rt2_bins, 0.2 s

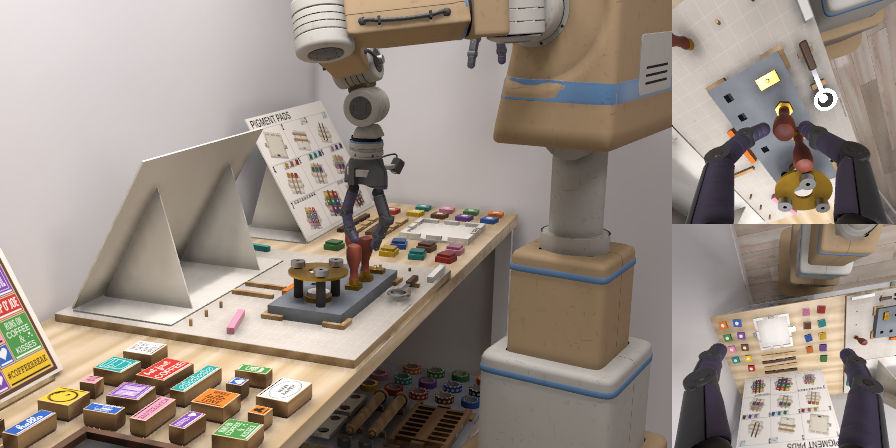R 287 -195 401, 0 0 -100, 0 100 0, 126, tips 0 -74 146, 0 74 147. L 285 279 112, 0 0 -100, -97 23 0, 32, tips 0 25 146, 0 -24 147. Base. Camera -598 1701 540, 54 -81 -23, -83 -56 1

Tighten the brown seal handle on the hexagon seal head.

0 128 128 128 128 128 128 0 128 128 128 128 128 128 128 128 128 127 128 156 191 128 128 128 128 128 128 128 128 128
